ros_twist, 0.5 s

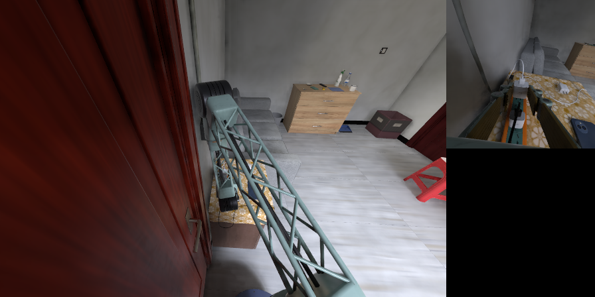R 761 197 843, 90 4 -44, 4 -100 0, 41. Base. Camera 66 209 1644, 77 0 -63, 0 -100 0

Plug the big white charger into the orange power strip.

twist: {linear: {x: 0.001, y: -0.001, z: -0.003}, angular: {x: 0.00, y: 0.00, z: 0.00}}
gripper: {position: 0.032}
cmd_vel: {linear: {x: 0.000, y: 0.000}, angular: {z: 0.000}}
